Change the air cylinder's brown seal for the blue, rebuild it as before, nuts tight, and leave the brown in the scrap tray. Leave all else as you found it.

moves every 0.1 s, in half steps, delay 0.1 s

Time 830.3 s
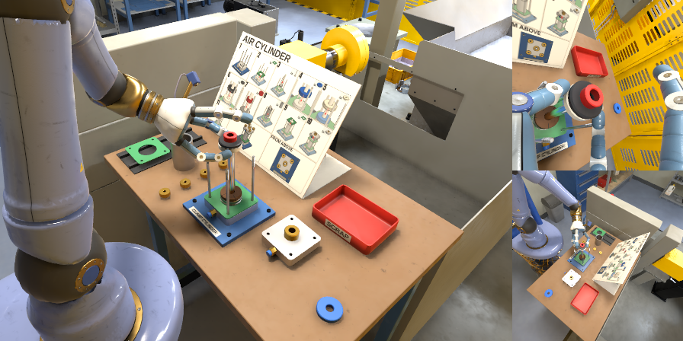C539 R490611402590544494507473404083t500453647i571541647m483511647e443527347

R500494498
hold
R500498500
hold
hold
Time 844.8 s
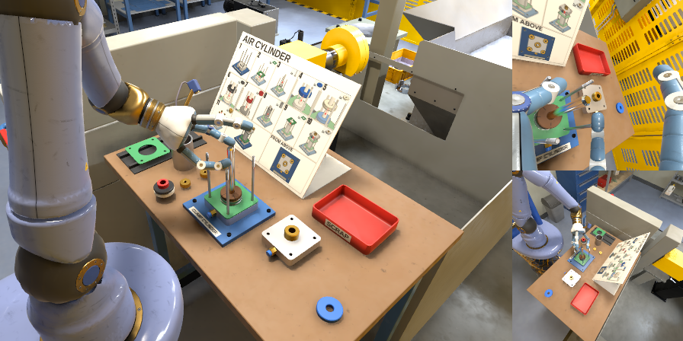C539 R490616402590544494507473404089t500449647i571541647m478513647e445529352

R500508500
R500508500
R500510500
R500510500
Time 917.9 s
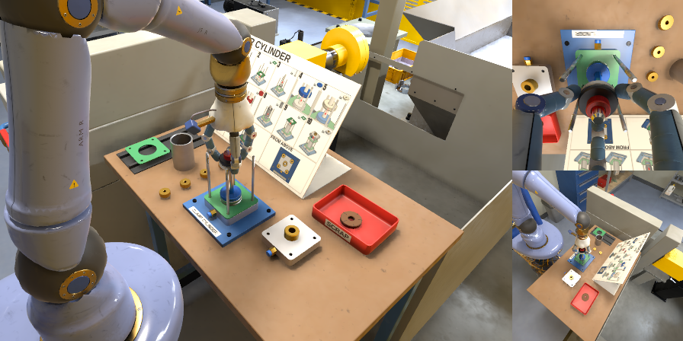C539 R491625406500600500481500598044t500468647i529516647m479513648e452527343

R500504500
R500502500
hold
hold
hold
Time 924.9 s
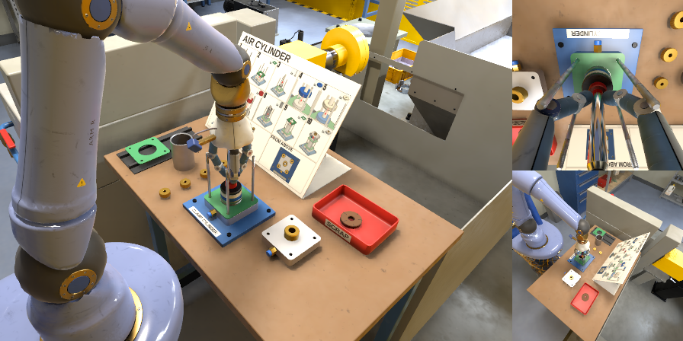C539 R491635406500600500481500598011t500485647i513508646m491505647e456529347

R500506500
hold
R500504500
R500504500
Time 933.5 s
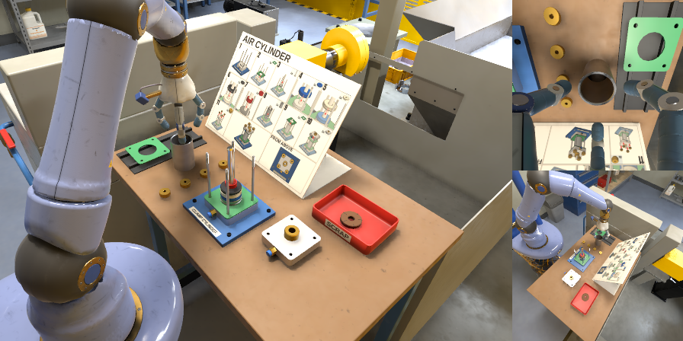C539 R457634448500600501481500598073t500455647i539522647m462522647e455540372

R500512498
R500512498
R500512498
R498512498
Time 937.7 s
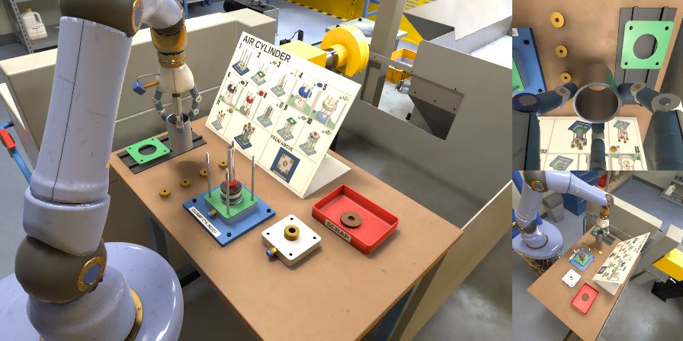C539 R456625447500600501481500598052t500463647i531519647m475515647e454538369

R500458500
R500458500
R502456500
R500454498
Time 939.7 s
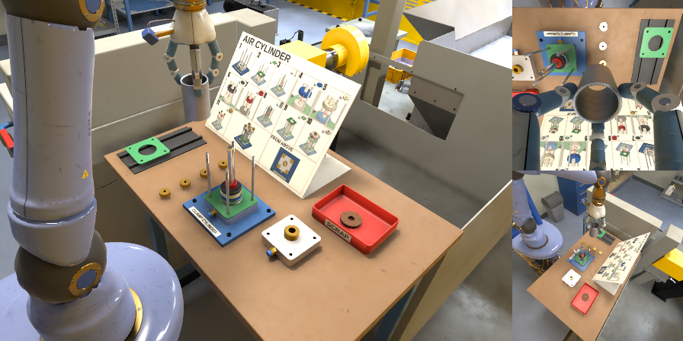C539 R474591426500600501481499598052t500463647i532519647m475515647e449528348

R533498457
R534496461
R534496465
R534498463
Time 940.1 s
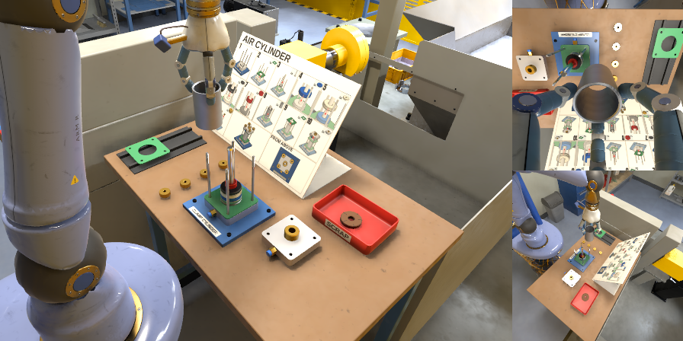C539 R481591418500600501481499598052t500463647i531519647m475515647e448527343

R534498463
R532500463
R530504465
R525510469
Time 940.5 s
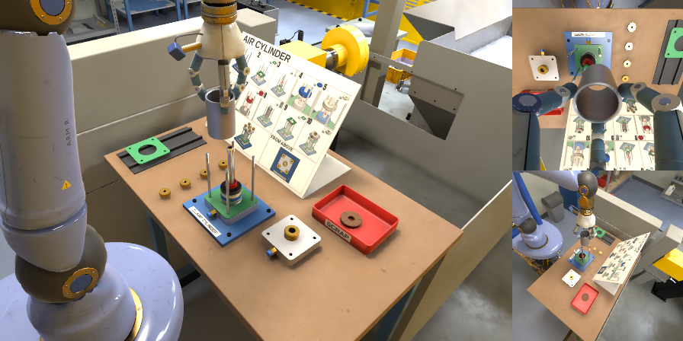C539 R488591410500600501481499598052t500463647i531519647m475515647e447526339

R523518474
R516528486
R509536493
R502538496
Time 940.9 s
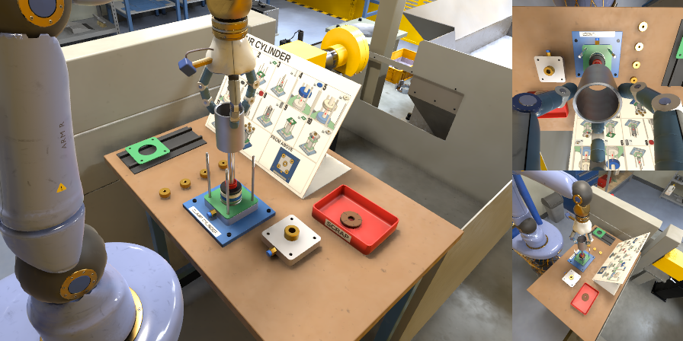C539 R492598406500600501481499598052t500463647i531519647m475515647e447526338

R502536498
R500536498
R498534498
R498530500
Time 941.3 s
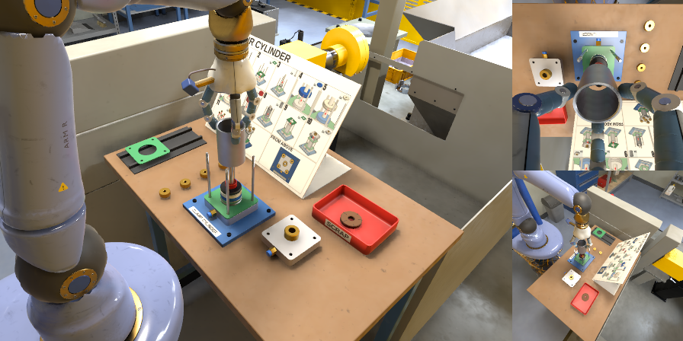C539 R492606405500600500481500598052t500463647i532519647m475515647e447526339

R498530502
R500528500
R500524500
R500522500
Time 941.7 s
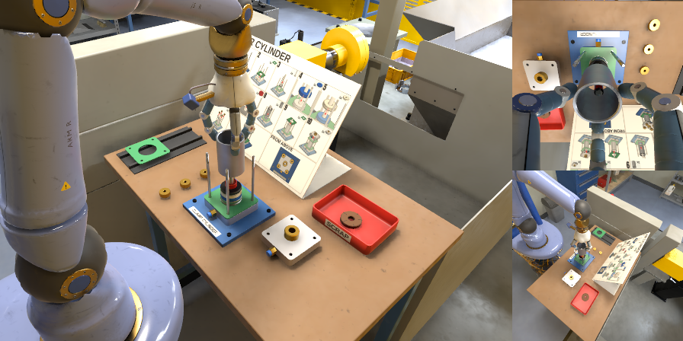C539 R491612405500600500481500598052t500463647i532519647m475515647e449526340

R500522500
R500522500
R500516500
R500508500
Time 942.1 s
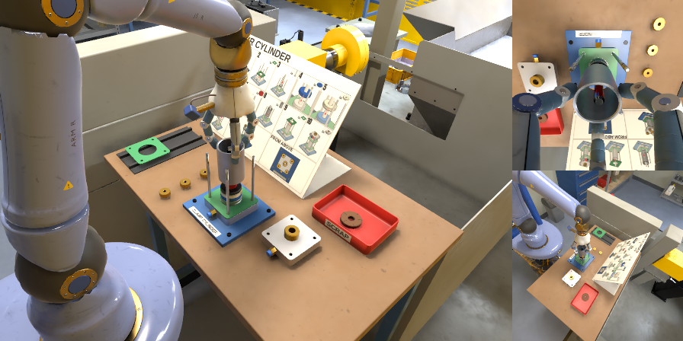C539 R492617406500600500481500598052t500463647i532519647m475515647e450527341

hold
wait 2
R500500500
R500504502
R500506502
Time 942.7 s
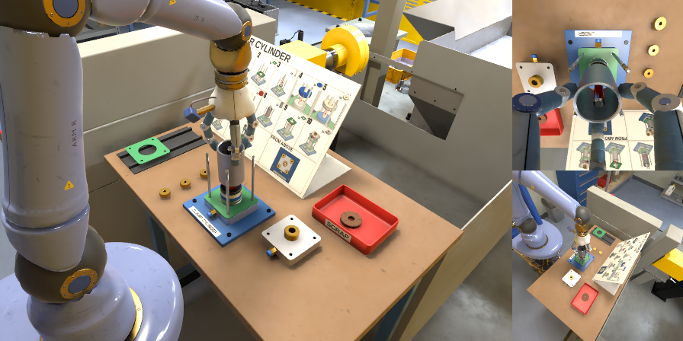C539 R492618406500600500481500598052t500463647i532519647m475515647e450527342

R498506500
R498506498
R500506498
R500506500
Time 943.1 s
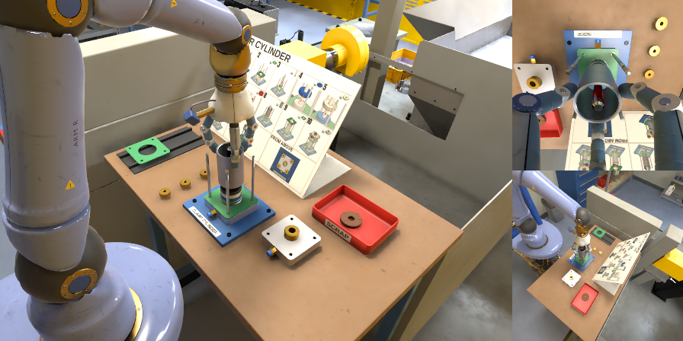C539 R491620406500600500481500598052t500463647i532519647m475515647e450527342

R500508500
R498508500
R498508500
R498508498
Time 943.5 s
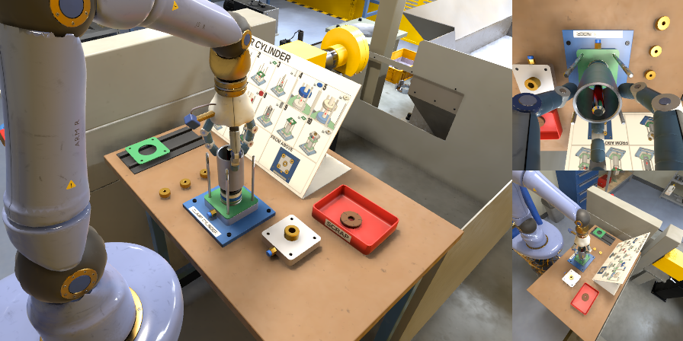C539 R491621406500600500481500598052t500463647i532519647m475515647e451527342

R500508498
R500506500
R500506500
R500506500
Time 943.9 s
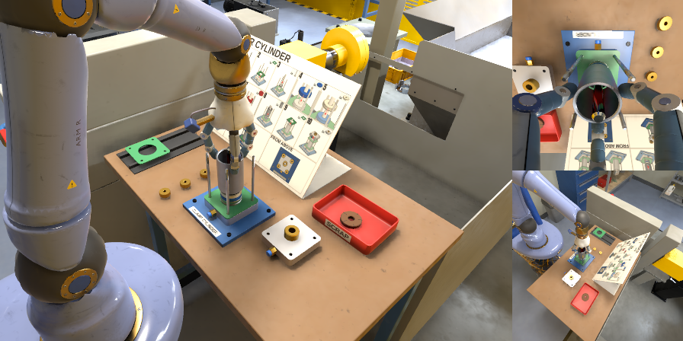C539 R491623406500600500481500598052t500463647i532519647m475515647e451527343

R502506500
R502506500
R500506500
R500506498
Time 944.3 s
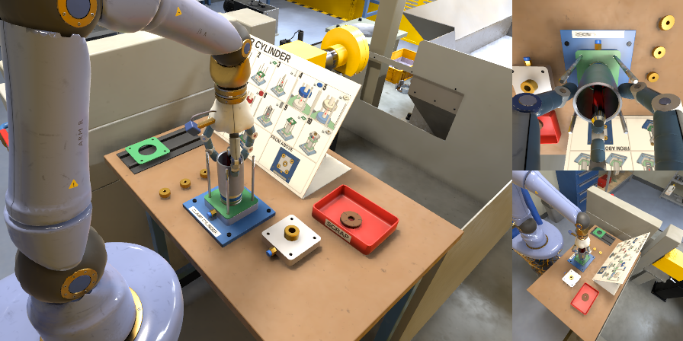C539 R491625406500600500481500598052t500463647i532519647m475515647e452527343

R500506498
R500506500
R500506500
R500506500
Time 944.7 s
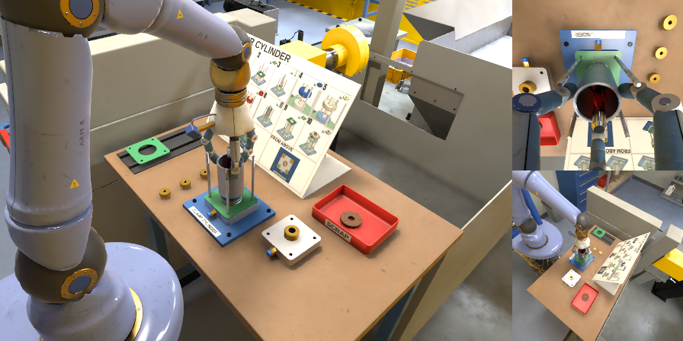C539 R491627406500600500481500598052t500463647i532519647m475515647e452528344

R500506500
R500504500
R500502498
hold
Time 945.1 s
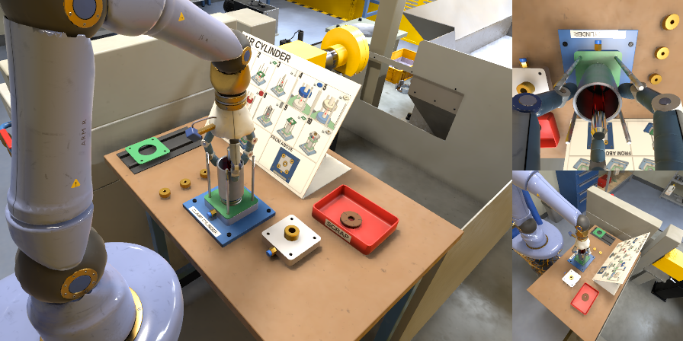C539 R491628406500600500481500598052t500463647i532519647m475515647e453528344

hold
hold
R500500502
R500502502
R500504502
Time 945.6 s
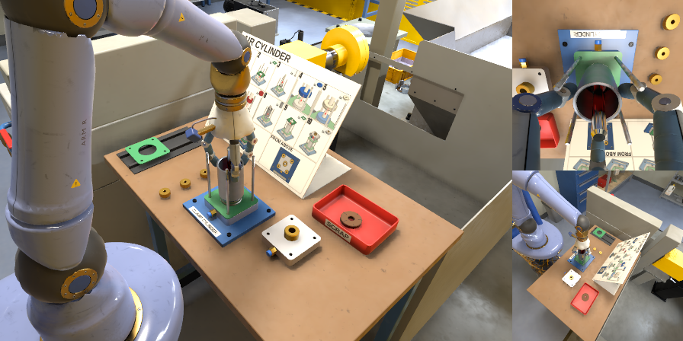C539 R491629406500600500481500598052t500463647i531519647m475515647e453528345

R498506502
R498506500
R500506500t500502499i499498499m500499499
R500504500t500503498i499497499
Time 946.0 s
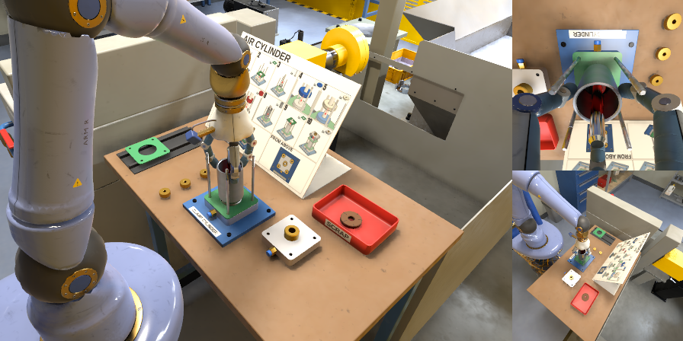C539 R491630406500600500481500598053t500463647i532519647m475515647e453528345

R500504500t500504497i498496498m500499498
R500504500t500506497i496495498m502497498
R500504500t500507498i495495498m503497498
R500504500t500507499i494494498m505496499
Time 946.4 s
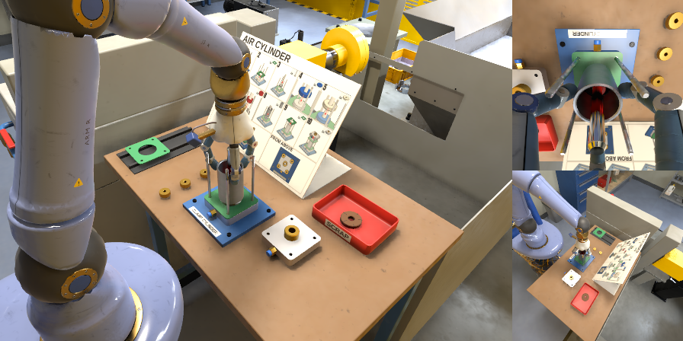C539 R491631406500600500481500598053t500464645i532518646m474515646e454528346

R500506500
R500506500
R500504498
R500504498
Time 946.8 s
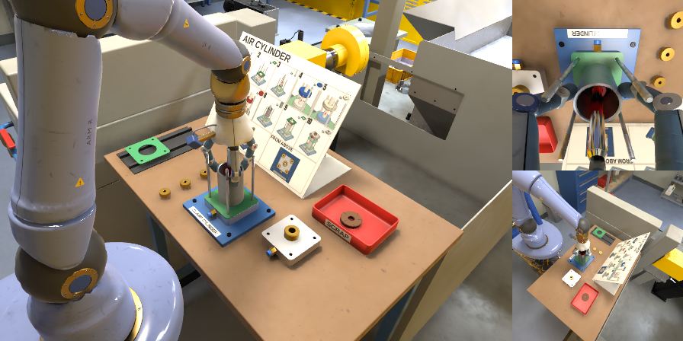C539 R491633406500600500481500598053t500464646i532518646m475514646e454528346

R500504500
R500504500
R500504500
R500506500
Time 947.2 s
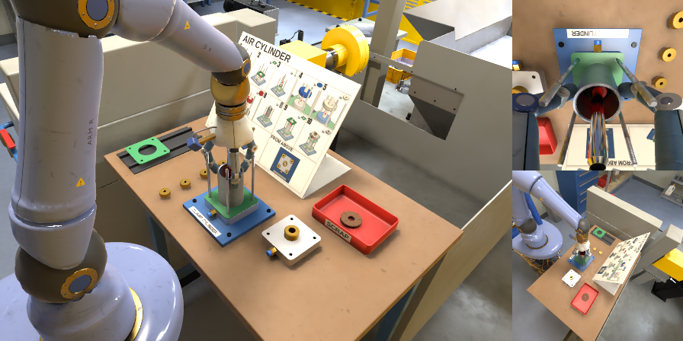C539 R491634406500600501481500598052t500464646i532518646m475514646e455529346

R500506500t500501501i498500501m502500500
R500498500t500502502i497500502m502500501
Rt500503502i495500502m503499501
Rt500505501i493498501m505498501
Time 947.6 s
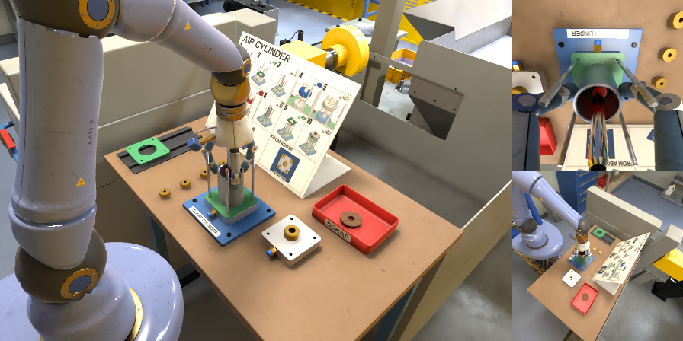C539 R491634406500600500481500598054t500463648i532519648m474515648e455529346

Rt500505499i492497499m506497499
Rt500506496i493496497m507496497
hold
R500502500t500500499i500499499m501499499
Rt500500501m500500501
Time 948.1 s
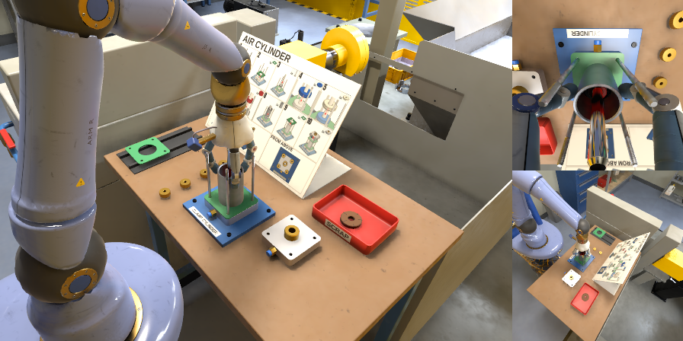C539 R491634406500600501481500598053t500463646i532519647m474515647e455529347

Rt500500502i500500501m500500501
Rt500500501i501501501m499501500
Rt500498501i501501501m499501500
Rt500497500i502501500m498502500
Rt500495499i504502499m494503499
Rt500492499i507503499m488506499
Rt500492499i507503499m488507499
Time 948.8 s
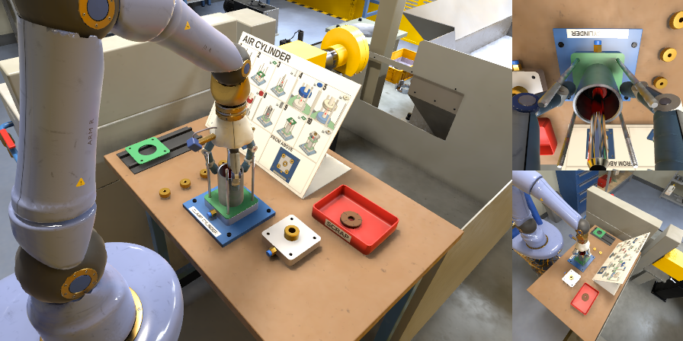C539 R491634406500600500481500598063t500458648i535521648m470518648e455529347

Rt500497499i504502499m492505499
Ri501500499
hold
hold
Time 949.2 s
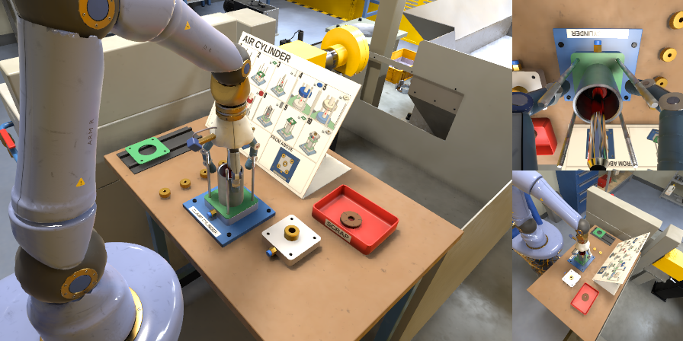C539 R491634406500600500481500598077t500454647i540523647m460523647e455529347

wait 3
R500488500t500494500i505503500m495503500
R500476500t500489500i510506500m490505500
R500468500t500484500i514508500m486508500
R502464498t500484500i515509500m485508500
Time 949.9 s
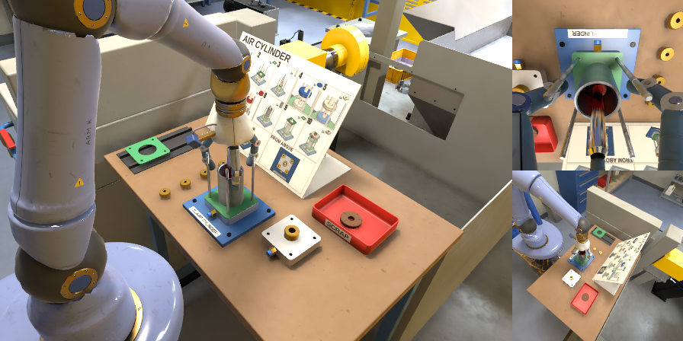C539 R491630406500600501481500598092t500446647i546527647m453527647e453528345

R502458498
R500454500
R500450500
R500446500
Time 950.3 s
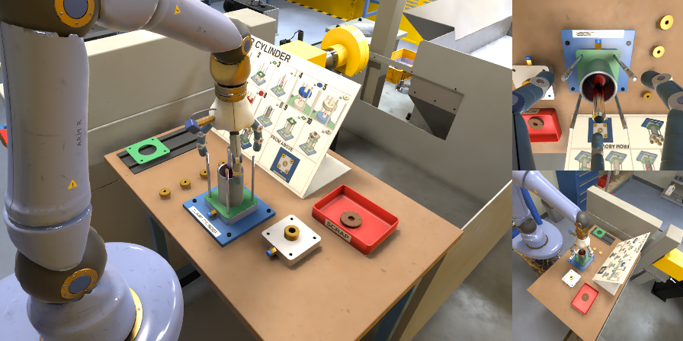C539 R491621406501600501481499598119t500433647i559534647m441533647e450527342

R496440502
R489442507
R474460519
R456482534
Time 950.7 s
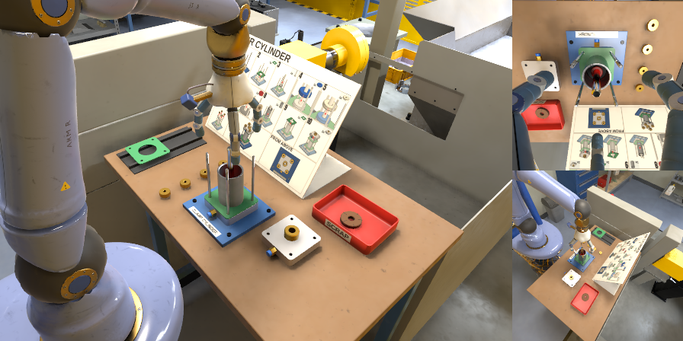C539 R490608407501600501481499598120t500432647i559534647m441534647e447526340

R445498542
R443506544
R445506548
R444506550
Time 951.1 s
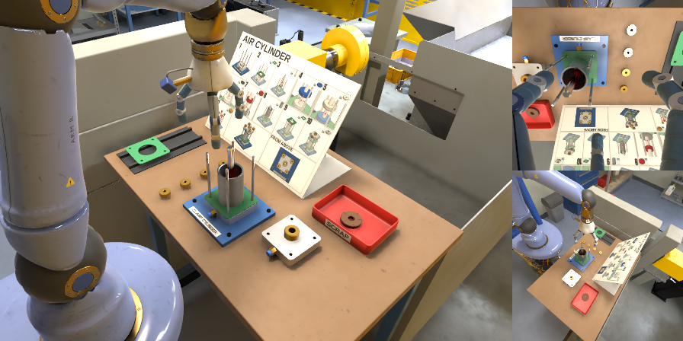C539 R478608416501600500481500598120t500432647i559534647m441534647e448527344

R441508548
R439510546
R439510548
R438508552
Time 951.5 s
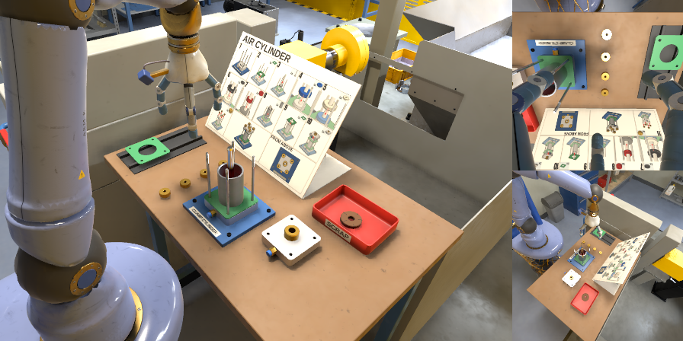C539 R465610427501600500481500598120t500432647i559534647m441534647e449529351

R436508553
R436506552
R434506549
R433508547
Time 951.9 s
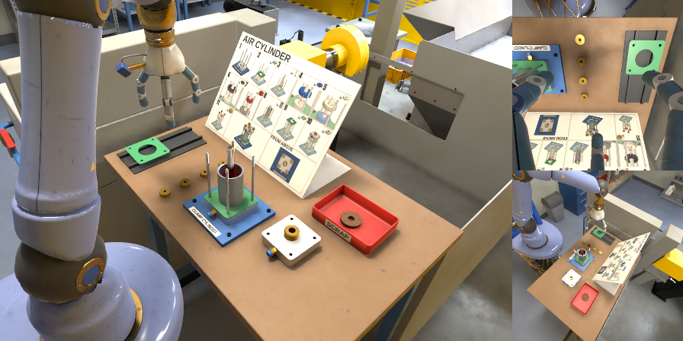C539 R451611439501600500481500598120t500432647i559534647m441534647e449532361

R437514546
R439520546
R445528542
R452536539
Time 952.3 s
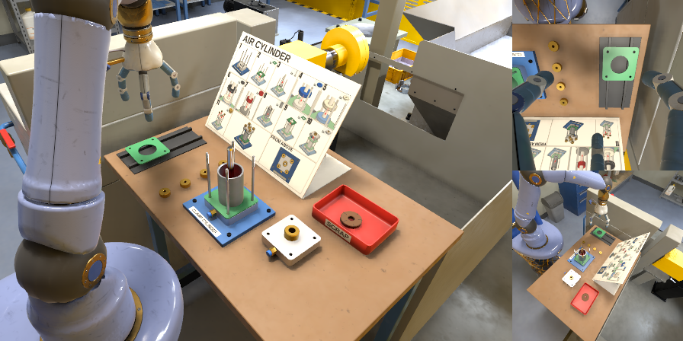C539 R437615449501600500481500598120t500432647i559534647m441534647e446538371

R462544532
R473550523
R482556514
R491558511
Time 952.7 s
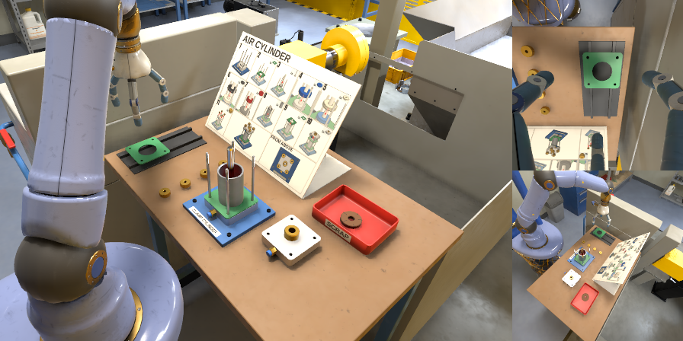C539 R429626455501600500481500598120t500432647i559534647m441534647e445543379

R497556506
R500552500
R498550498
R498548500
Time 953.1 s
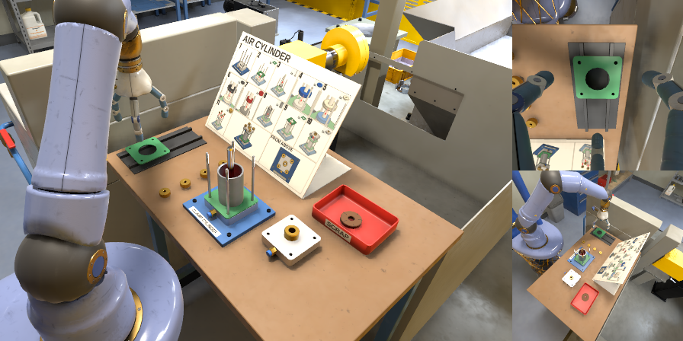C539 R429638456500600500481500598120t500432647i559534647m441534647e445546383

R500544500
R502540500
R502532500
R500524500
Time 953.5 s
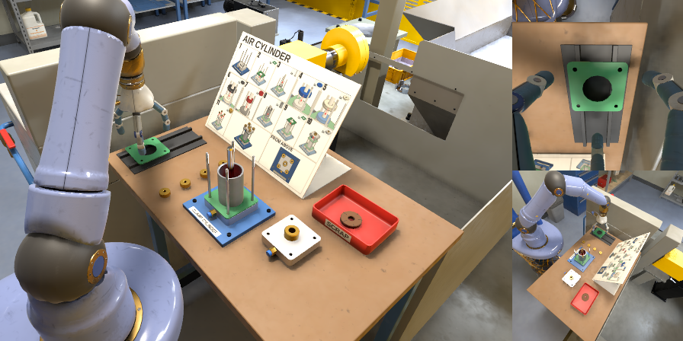C539 R429648457500600500481500598120t500432647i559534647m441534647e445549386

R500514500
R500504500
hold
hold
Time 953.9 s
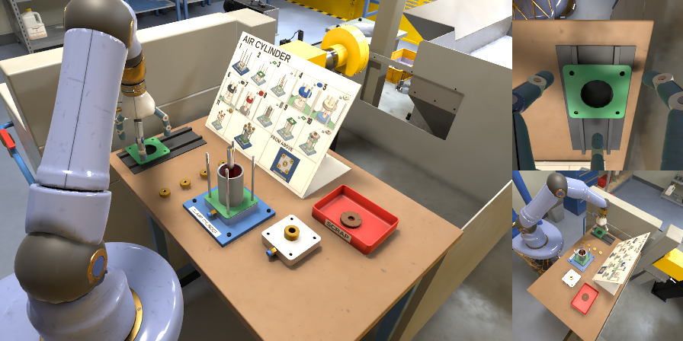C539 R428650457500600500481500598120t500432647i559534647m441534647e445550386

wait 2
R498504498
R496510498
R496512498
R498510498
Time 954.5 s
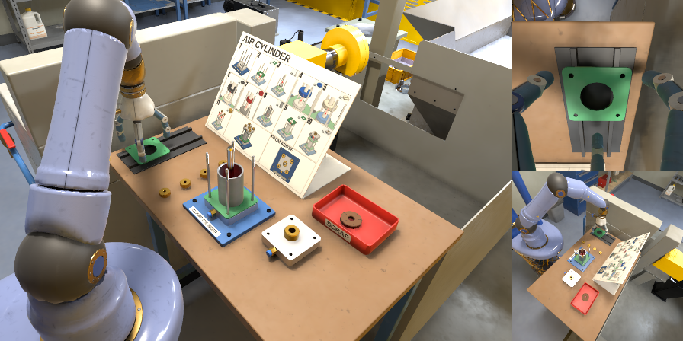C539 R428652456500600500481500598120t500432647i559534647m441534647e445550387

R500510498
R500512498
R500512500
R500510500
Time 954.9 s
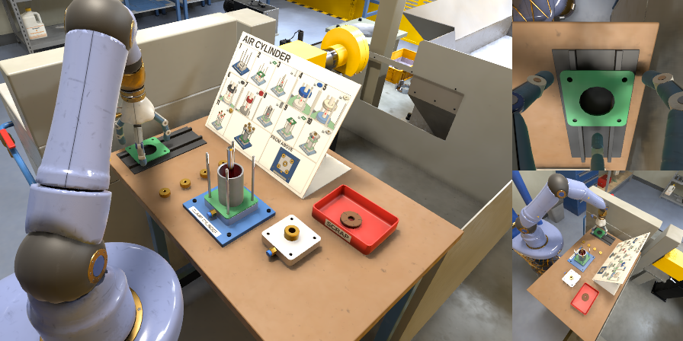C539 R428655456500600500481500598120t500432647i559534647m441534647e445551388

R500510500
R500510500
R500508500
hold
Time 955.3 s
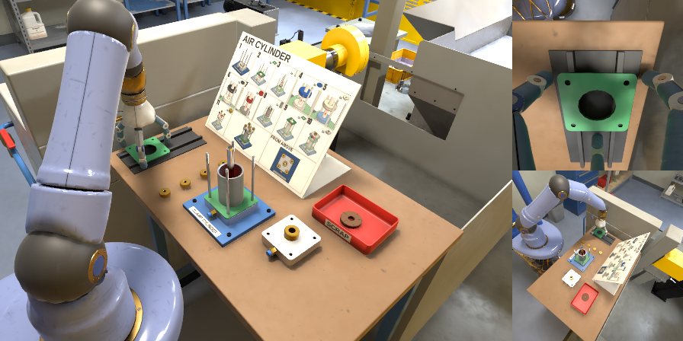C539 R428657456500600500481500598120t500432647i559534647m441534647e445552389

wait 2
Rt500505501i496497501m505498501
hold
Rt500504500
Rt500502500i497499500m502499500
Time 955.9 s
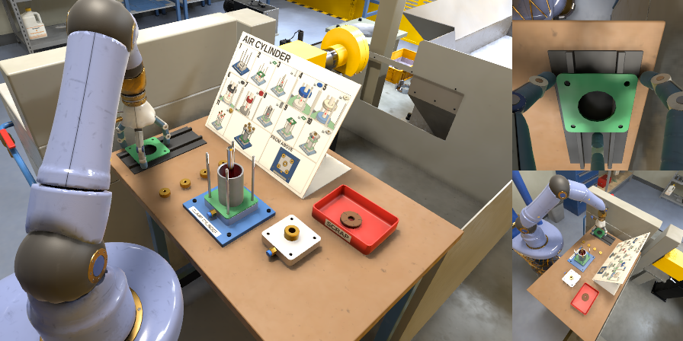C539 R428657456500600500481500598112t500437648i556532648m445532648e445552389

Rt500502500m502499500
Rt500502500i498499500
hold
Rm501499499
Ri499498499
Rt500501499
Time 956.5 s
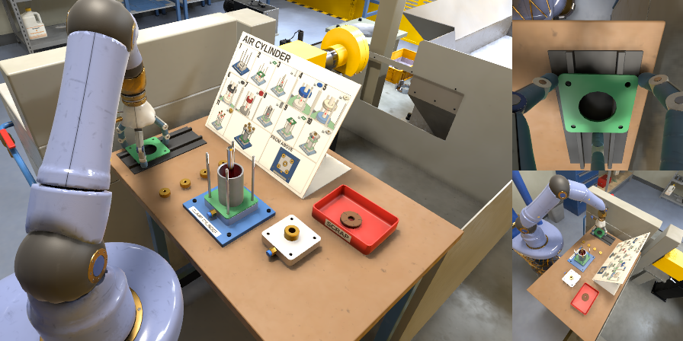C539 R428657456500600500481500598108t500438647i554532648m446531647e445552389

Rm502498499
Rt500502500i497497500m504497500
Rt500505500i495496500m505497500
hold
hold
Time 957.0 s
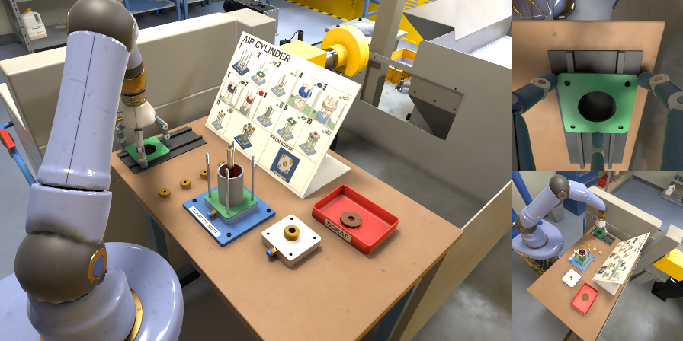C539 R428657456500600500481500598106t500439646i554530646m448530646e445552389

Rt500506500i494498500
Rt500508501i493498501m505498501
Rt500509501m506497501
hold
Ri495495500
Ri496493500
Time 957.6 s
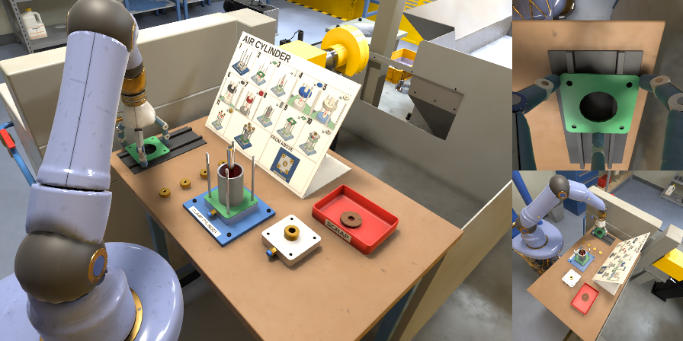C539 R428657456500600500481500598105t500441647i553533646m448531647e445552389

R500498500
R498496500
R498492500
R500488500
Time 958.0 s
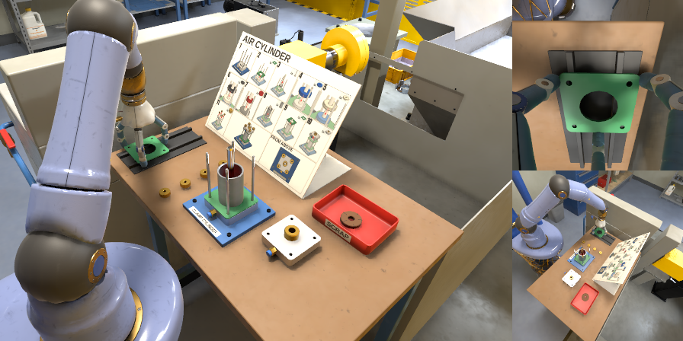C539 R428656456500600500481500598105t500441647i555532646m449531647e445551388

R502486500
R502486498
R500486498
R500488498
